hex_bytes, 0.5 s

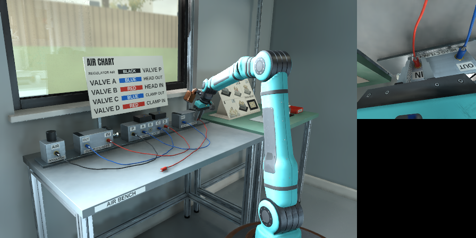R 125 421 1671, -28 91 29, -72 0 -70, 26. Camera 483, 0 25 97, 100 -1 0

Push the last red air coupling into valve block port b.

95FA645147097FF5D7C48
